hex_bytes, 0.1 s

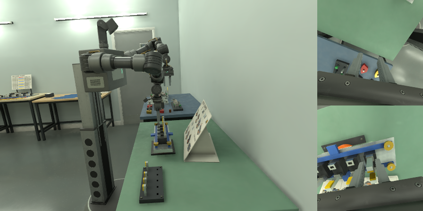R -24 384 1233, 0 100 -1, -1 1 100, 26. L 61 190 1558, 0 100 0, -98 0 -20, 36. Base. Camera 552, -1 23 97, 100 6 0

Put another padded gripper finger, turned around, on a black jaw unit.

7FB8007C2800800800C33800800800800800800ABE800800800
